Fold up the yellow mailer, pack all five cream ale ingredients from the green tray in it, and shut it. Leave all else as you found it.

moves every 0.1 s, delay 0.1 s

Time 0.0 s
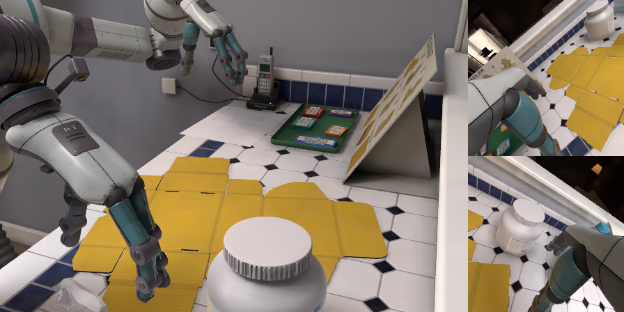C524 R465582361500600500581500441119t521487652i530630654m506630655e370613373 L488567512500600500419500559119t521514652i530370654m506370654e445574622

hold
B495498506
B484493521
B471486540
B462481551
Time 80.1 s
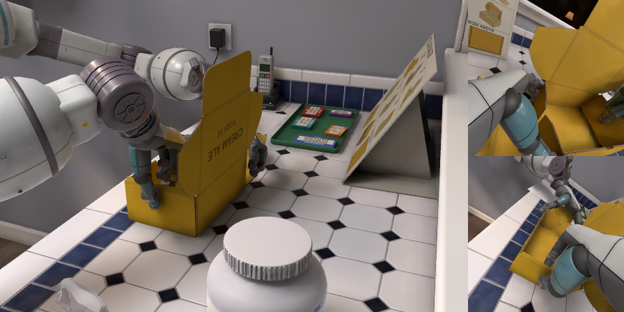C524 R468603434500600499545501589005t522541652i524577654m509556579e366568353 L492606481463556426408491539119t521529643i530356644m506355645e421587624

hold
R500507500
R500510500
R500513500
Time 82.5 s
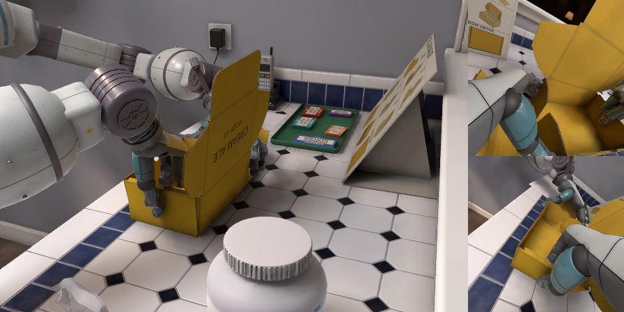C524 R469607434501600496544503590000t522541653i525565652m509557576e367570354 L492606481463556426409491539119t521528643i530354643m506355645e421587624

R501501500500500500500
Lt502500501i500504502
hold
hold
R500500500500500500500
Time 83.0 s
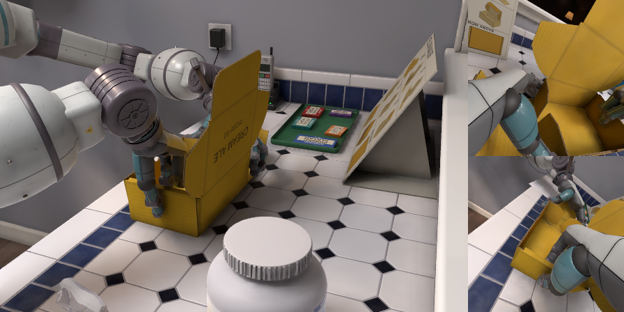C524 R470607434501600496544503590000t522541653i526566652m509557576e367570354 L492606481463556426408491539119t522529643i530355644m506355645e421587624

hold
Li500503502
hold
Rt501516495
R499507502502500500500t500508498i500496499m500500501
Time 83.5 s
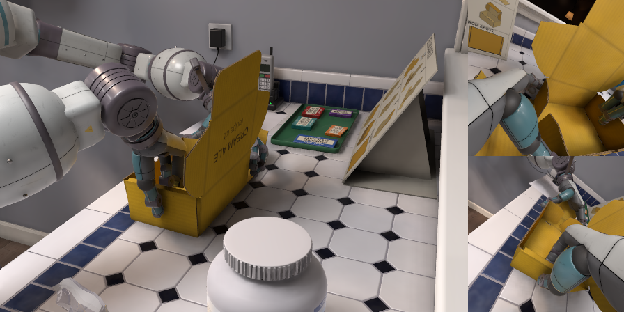C524 R469606434501600496544504590000t523542653i526566652m509557576e367570354 L492606481463556426408491539119t522529643i530355645m506355645e421587624

R498518504503500501500t500499500i500501500 Lt501498500
R497521504503500502500m500500501
R497520503i500502500 Li500504501
Rt501503499i500502500m500500502 Lt500499501
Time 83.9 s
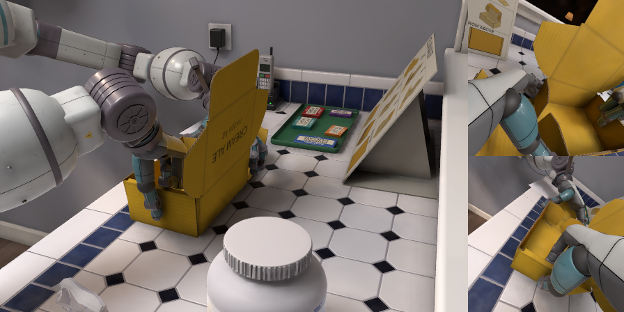C524 R469608436500600498544502590006t521535654i526567652m509556572e367572354 L492606481463556425408492539119t523528643i531355644m506355645e421587624

Rt501503499i499503501m500500503
Rt501500499i499507501m500500508
Rt501499499i498511502m500500516
Rt501499499i498510502m500498518 Lt499498500
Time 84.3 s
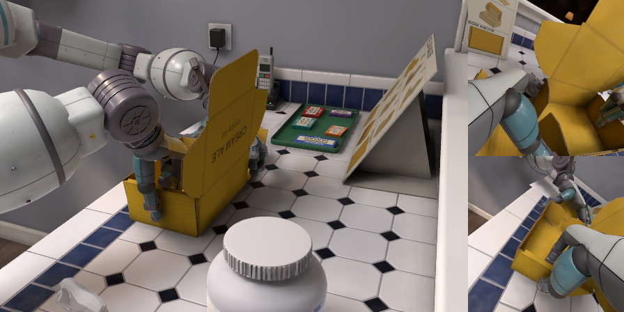C524 R469608436500600498544502590011t521533653i525574653m509555573e367572355 L492606481463556426408491539119t523529643i531356644m506355645e421587624

Ri499508502m500501523 Li499503501
Ri499504501 Lt499500500
Ri499502500m499504513 Li499500500
Rt499501500i499501500
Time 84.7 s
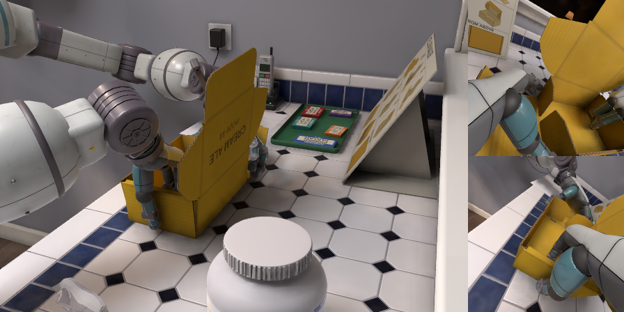C524 R469612435499600499544502590017t522532653i523582655m509556595e366574354 L492606480463556426408491539119t521527643i530358645m506355645e421587624

R500500501m499503507 Lt500501500i500498500
Rt499503500i500501500m500499503
R501500500m500497501 Li501498499
R501497499t499505499m501497497
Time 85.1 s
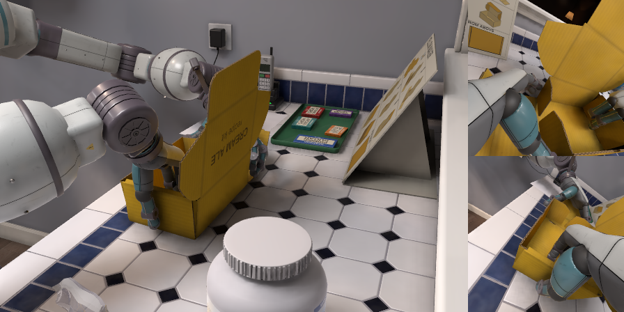C524 R469612436499600499544502590020t522530654i523583655m508558603e366573354 L492606480463556426408491539119t521528643i529356645m506355645e421587624

R500493499m501498495
R499490499t499505499m500498495
R498489498t499505499m500498496
R499488498m500497497
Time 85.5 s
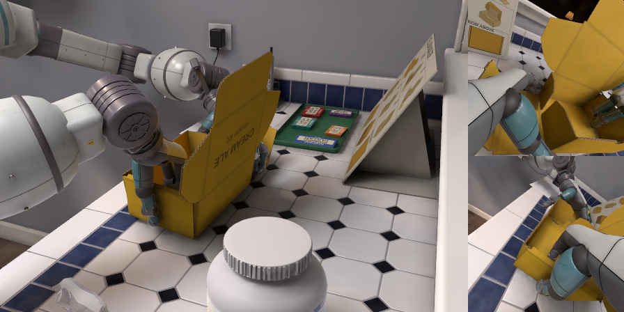C524 R469609435499600499544502590018t522531653i523583655m508556598e366572354 L492606480463556426408491539119t521528643i530355644m506355645e421587624

R500488498t499506499m500498497
R500491499m500499498
Rt499507499m500499497 Lm499500500
Rt499508499m500498497
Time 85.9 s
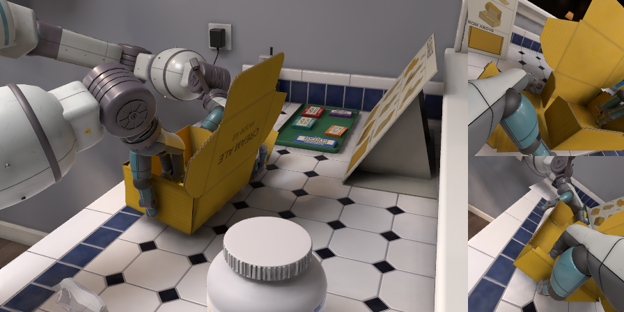C524 R468605434499600499544502590019t522531653i523583655m508556596e366570354 L492606480463556426408491539119t521528643i530355644m506355645e421587624

hold
Rm500497497
Rt499508498
hold
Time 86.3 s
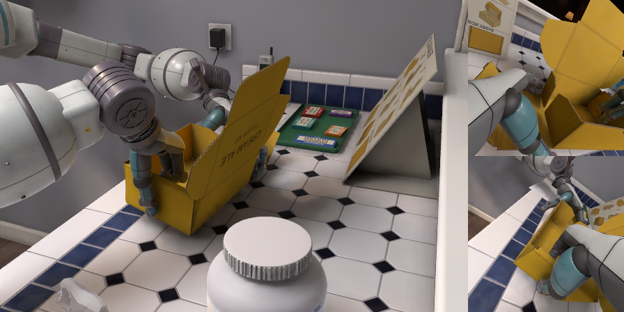C524 R468605434499600498544502590017t522531654i523583655m508555593e366570354 L492606480463556426408491539119t521528643i530355644m506355645e421587624

Rt498509498
Rt499508498 Lt500500499m499499500
Rt499503499i500497500m500499500 Lt500502499i500499499m499498499
Rt499502499i500496500 Lm499498499
Ri500496500m500500501
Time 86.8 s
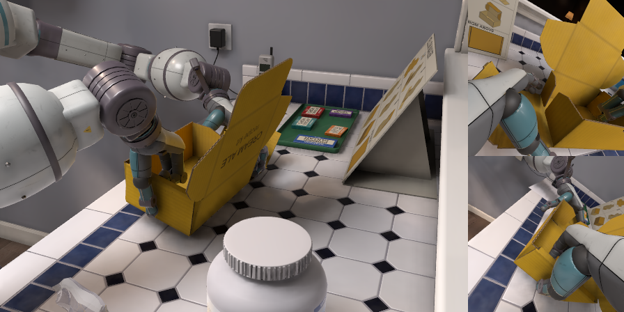C524 R468605434499600498544502590017t522530653i523581655m508555592e366570354 L492606480463556426408491539119t521530642i530355643m505353644e421587624

Rt500502500i501496500
Rt500502500i501496500 Lm501500500
Ri501495500
Rt500504499i500499500
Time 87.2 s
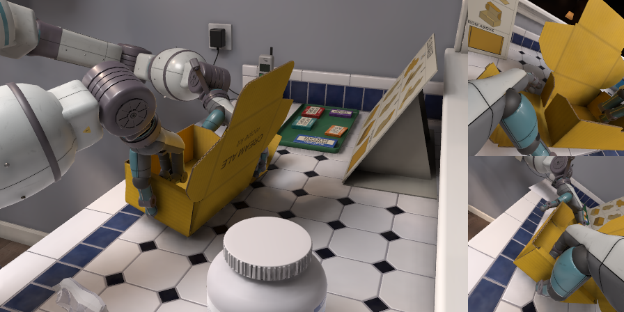C524 R468605434499600499544502590017t522529654i524577655m508555593e366571354 L492606480463556426408491539119t521530642i530354643m506353644e421587624

Rt500513498i500493498m500499498
R500501500t501521495i502486495m500499496
Rt501524493i503482493
Rt501521494m500500496
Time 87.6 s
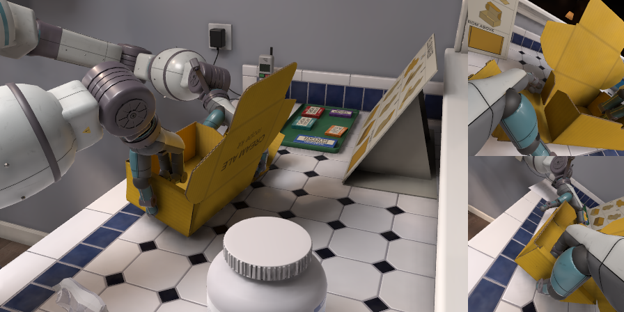C524 R468605434499600499544502590009t523534653i524572653m508555591e366571354 L492606480463556426408491539119t521530642i530354643m506353644e421587624

Rt500521494i502485495m500500496
R500502500i502488496 Lm499501500
R500506500501500499500m500500496
R500509501t501518495e497503499
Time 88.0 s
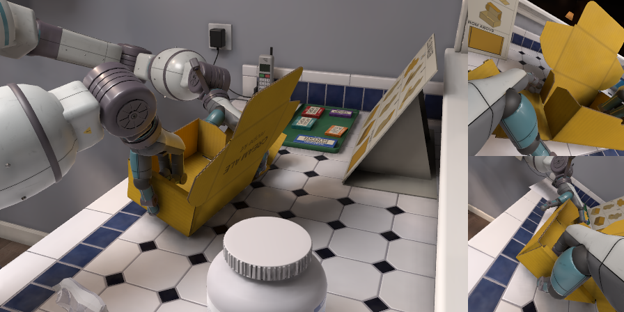C524 R468607434499600499544502590004t522538652i525569653m508557587e366571354 L492606480463556426408491539119t521530642i530354643m506354644e421587624

R501510501m501500496
R501510501
R500510501m500500497
R501508501m500500497
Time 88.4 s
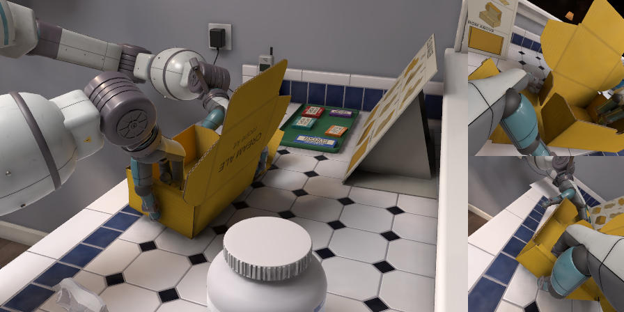C524 R468610435500600498544502590005t522538652i525568653m509558584e366572354 L492606480463556426408492539119t521530642i530354643m506353644e421587624

R501508500
R501507500
hold
Rm500498499
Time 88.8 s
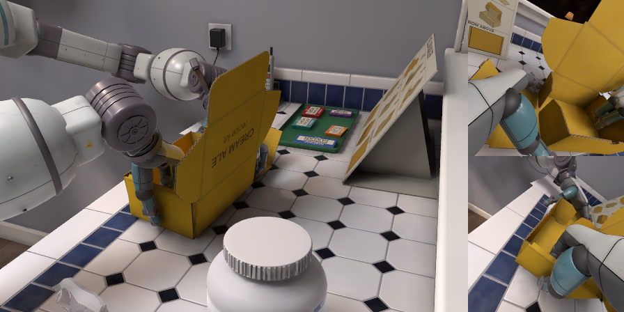C524 R468612435500600498544502590005t522538652i525568653m509559582e366573354 L492606480463556426408492539119t521530642i530354643m506353644e421587624

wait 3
Rm500498498
Rt501518494
hold
Ri502490496
Li500499500m499500500
R501502500500500500500 L503501499t500505498i500496497m499496497
R501503501499500500500 L507501497t500507494i500493494m499493494
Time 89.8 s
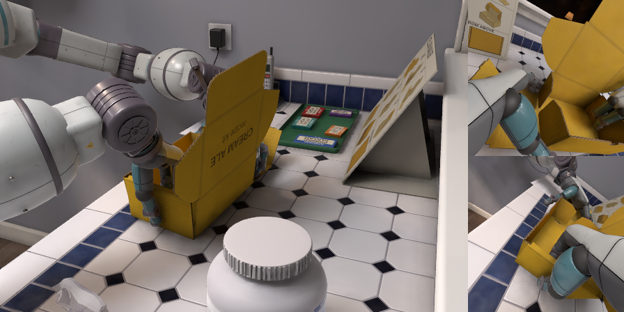C524 R469612435500600497544503590005t523538652i525568652m509559582e366573354 L492606480463556426408492539119t521532642i530353642m506353643e421587624

R501503501498500501500 L510500496m499492493
R501503501497500501500t501518495 L511499496m499493494
R501502501497500501500m500498498 L511499496500501500500t500500499m500497497
R500503502497500501500 L511499497m500501501
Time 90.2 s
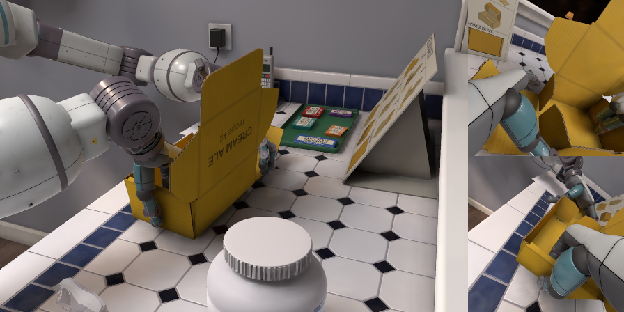C524 R469612435498600492544508589003t523539652i525568652m509558581e368571355 L496606479462556426409491540119t521538636i530347637m505344636e423589620

R500503502498500501500 L509500497500502500500
R500503501499500500500 L503501495500505500500
L498502494500507500500
L497501494500507500500
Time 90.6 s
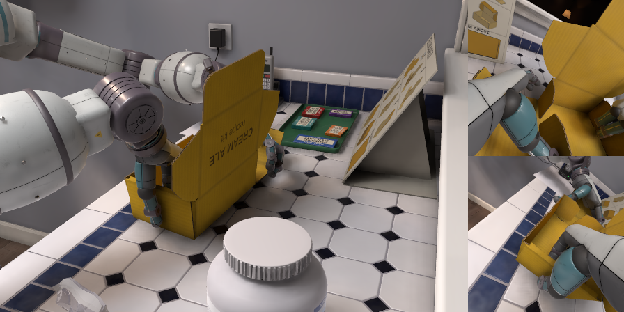C524 R469613436498599489544511589003t523539652i525567652m509557580e369570356 L498606477458555428411491545119t521538636i530347637m505346637e426592616

L498501494500507500500
R500502501 L497501493500507500500
L498501495500505500500t501500500
L499501497
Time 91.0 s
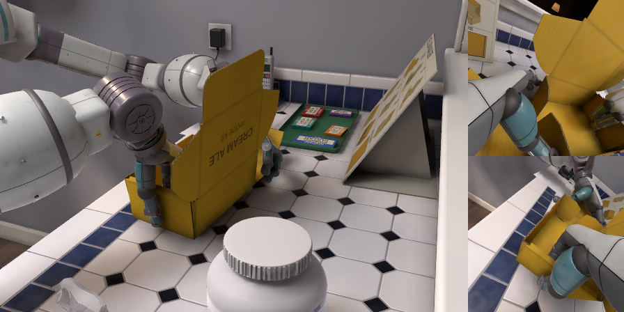C524 R469613436498599489544511589003t523539652i525567652m509557580e369570356 L496606475451555433416491554119t521538636i530347637m505346638e428594612

hold
hold
R500502501498500501500 L501501500501500500500
R500502501496500502500 L501501501
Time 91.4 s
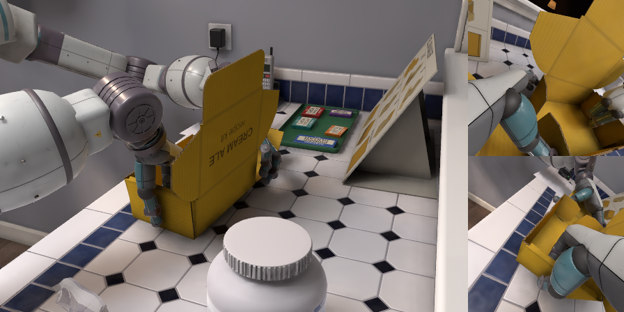C524 R469613435497599488544512589003t523539652i525567652m509557580e370570356 L496606475450556434417491555119t521539635i530347637m505346638e428595611

R501502502496500503500 L501500501500500500500
R501501502496500503500 L501500502t502499501
R501501502496500503500 L501500501500500500500
R500501502496500503500 L501500501t502499500
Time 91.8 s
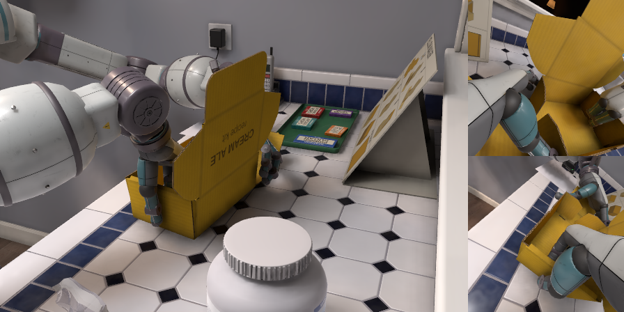C524 R469613436493598482544519588002t523540652i525568652m509556579e373568358 L496607475449556434417491556119t521538636i530347637m505346638e428595611

R500500501497500502500 L501500500500500500500
Rt502519494i502489496m500500499
Lt501498501
hold
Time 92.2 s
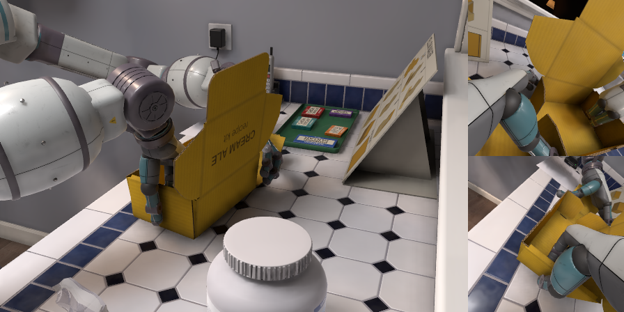C524 R469613436491598480544522587001t523541652i526568652m509556578e374567359 L497607475449556434418491556119t521538635i530347637m505346638e428595611

hold
R501500501502502500500t501513496i501491497 Lt501499503i500501502m500502502
R501499502504504499500t500504499i500497499 L501500499500500500500t501495505i500505504m500505504
R501499502505505498500t500500499i500501500 Lt501491507i500508507m500508507
R501498501505505498500t500501500e492502494 L500500498t501496504m500505504
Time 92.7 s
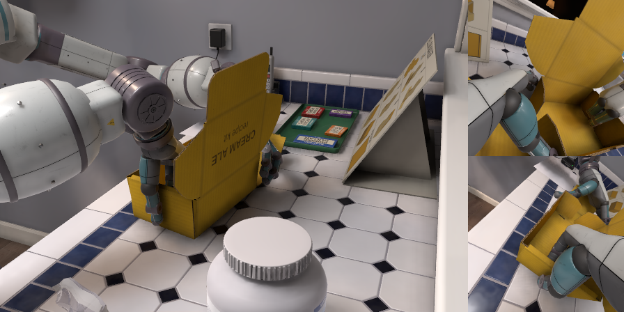C524 R469612436492598484547518586004t523538653i525568653m509556578e372568358 L497607476449555434418491556119t520536638i530350640m505349641e428595611

R502497502505504498500t500502499i500501500 L500501498t501502498i500501500m500505504
R502494502504503498500t501503499i500501500 L500503499t502502499i500504502m501500500
R502494502504502498500t501503499i500503500 L499504499t501497501i500505502m500501500
R502493502504501498500t500500499i499510501m500500503 L499504499t500494503
